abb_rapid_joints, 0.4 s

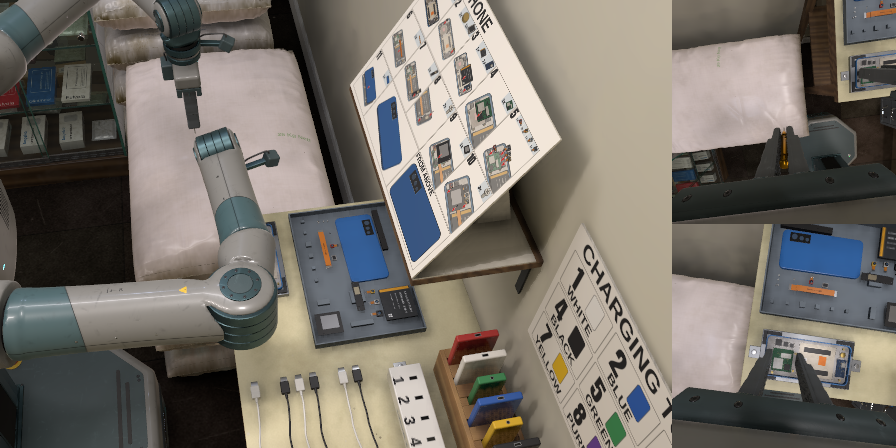R joints 89 10 -95 105 -104 86 -83, 558 52 33, 21 0 -98, -2 -100 0, 42. L joints 87 58 -72 127 98 -103 70, 470 292 141, 0 0 -100, 0 -100 0, 10. Torso joints 629. Base. Camera 474 -846 1219, 17 59 -79, 98 -21 5
T_ROB_R: MoveAbsJ [89.4,10.5,-95.1,105.3,-103.9,86.4,-83.2], vmax, fine, tool0;
T_ROB_R: g_MoveTo 42.3;
T_ROB_L: MoveAbsJ [87.0,58.1,-72.2,127.4,97.9,-102.9,70.0], vmax, fine, tool0;
T_ROB_L: g_MoveTo 10.3;
Set_torso [629.3];
Set_base [0.0,0.0,0.0];

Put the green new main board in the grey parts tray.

T_ROB_R: MoveAbsJ [89.3,10.2,-95.2,105.1,-104.2,86.3,-83.1], vmax, fine, tool0;
T_ROB_L: g_MoveTo 0.0;
Set_base [0.1,0.0,0.0];
